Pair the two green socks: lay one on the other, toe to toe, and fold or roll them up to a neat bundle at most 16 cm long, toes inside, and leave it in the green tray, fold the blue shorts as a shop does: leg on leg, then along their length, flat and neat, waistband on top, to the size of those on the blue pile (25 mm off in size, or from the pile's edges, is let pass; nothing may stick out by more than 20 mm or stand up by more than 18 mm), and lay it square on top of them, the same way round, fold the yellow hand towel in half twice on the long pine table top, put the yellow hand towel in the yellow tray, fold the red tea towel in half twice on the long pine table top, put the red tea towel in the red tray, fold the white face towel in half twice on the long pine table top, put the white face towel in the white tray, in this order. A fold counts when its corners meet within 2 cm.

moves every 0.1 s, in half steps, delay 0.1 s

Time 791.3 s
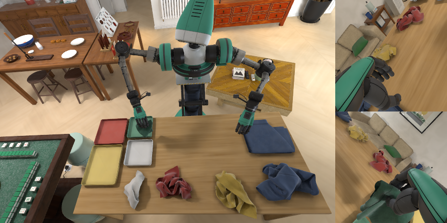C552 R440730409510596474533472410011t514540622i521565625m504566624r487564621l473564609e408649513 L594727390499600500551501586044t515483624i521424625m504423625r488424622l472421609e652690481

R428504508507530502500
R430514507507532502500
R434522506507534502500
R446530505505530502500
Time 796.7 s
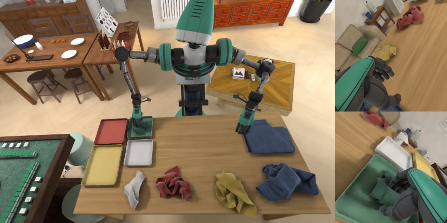C552 R422768438500599484499484401048t515516624i521578625m504578625r488578621l472580610e409648501 L594727390499600500551501586044t515483624i521424625m504423625r488424622l472421609e652690481

R501498502t500501500
R501498502502500499500i500501500
R501500502502500499500i500497500m501500500
Ri499496501m501499501
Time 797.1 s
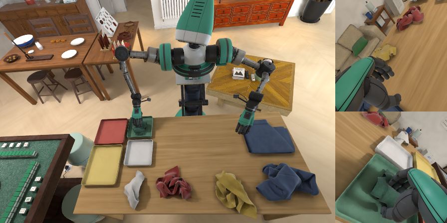C552 R421768438500599485499485401052t515515624i522582625m504581625r488579621l472580610e409647500 L594727390499600500551501586044t515483624i521424625m504423625r488424622l472421609e652690481

R501500502
Rm500498500
Rm500498500
hold
Rm499498500
R500496500i501499500
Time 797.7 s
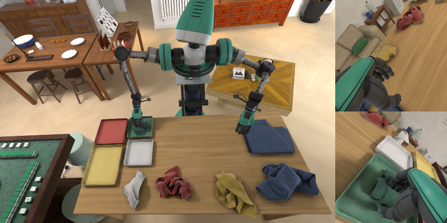C552 R422768438500599485499485401049t515515624i521579626m505580626r488579621l472580610e410647500 L594727390499600500551501586044t515483624i521424625m504423625r488424622l472421609e652690481

R501492502
R499486503
R499480503m500499500
R498470501i499500500
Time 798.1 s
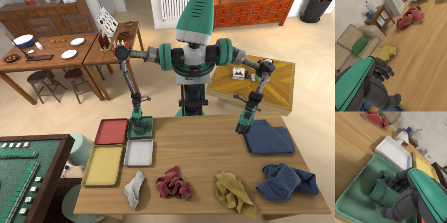C552 R422766439500599486499486401048t515515624i522578626m504578625r488579621l472580610e410645500 L594727390499600500551501586044t515483624i521424625m504423625r488424622l472421609e652690481

R500464500
R501460502m500501500
R501458502
R502454499502500499500
